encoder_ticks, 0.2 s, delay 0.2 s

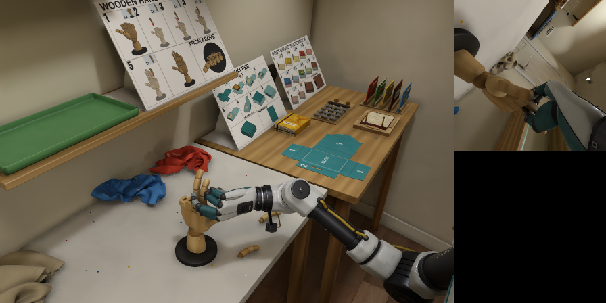R joints 16 24 107 85 -42 -142, 615 -202 195, 99 9 8, -9 100 -3, 11, tips 15 36 123, 23 62 125, 6 61 125, -10 43 56, -22 42 51. Torso joints 338. Base. Camera 112 369 761, 51 -70 -50, -81 -59 0
2235,2320,3260,3012,1566,429,11,15,36,123,23,62,125,6,61,125,-10,43,56,-22,42,51,338,0,0,2048

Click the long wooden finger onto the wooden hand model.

2233,2320,3253,3019,1565,418,0,18,60,112,21,47,119,5,50,120,-10,43,56,-22,42,50,337,0,0,2048
